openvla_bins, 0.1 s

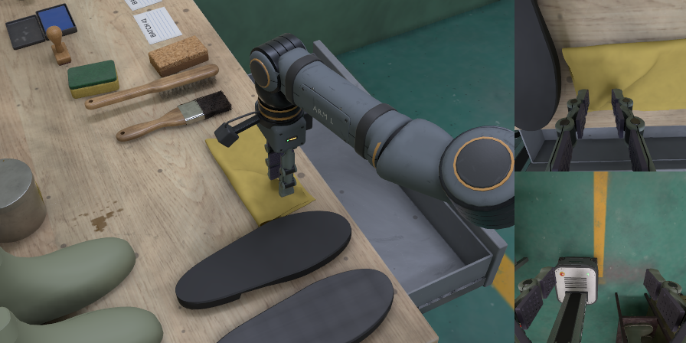R 667 -445 1281, 6 68 73, 91 -34 24, 106. L 38 9 1004, 3 68 73, -40 -66 64, 30. Camera 1694, -6 -68 -74

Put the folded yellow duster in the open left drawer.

128 128 128 128 128 128 255 127 128 128 129 128 128 72
